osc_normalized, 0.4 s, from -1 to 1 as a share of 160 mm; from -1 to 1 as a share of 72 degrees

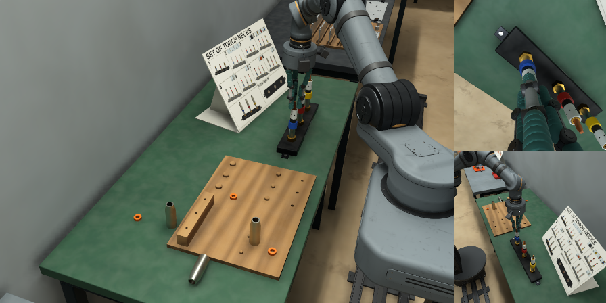R 429 -506 162, 0 -1 -100, 100 -6 0, 15. Base. Camera 168 782 892, 29 -76 -58, -93 -36 0

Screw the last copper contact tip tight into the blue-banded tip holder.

[0.000, 0.000, 0.000, 0.000, 0.000, 0.026, 1.00, 0.000, 0.000, 0.000]
